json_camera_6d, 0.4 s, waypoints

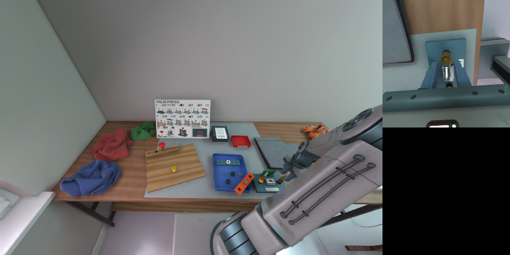R 509 260 688, 0 74 67, -1 67 -74, 30. Base. Head 0 42. Camera 1553, 0 -74 -67
{"arm": {"position": [0.509, 0.260, 0.688], "rotation": [1.000, 0.008, -0.013, -0.015, 0.668, -0.744], "gripper": 0.030}, "base": [0.000, 0.000, 0.000], "head": [0.002, 0.734]}

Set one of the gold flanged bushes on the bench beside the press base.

{"arm": {"position": [0.508, 0.275, 0.698], "rotation": [1.000, 0.007, -0.013, -0.014, 0.668, -0.744], "gripper": 0.030}, "base": [0.000, 0.000, 0.000], "head": [0.003, 0.734]}
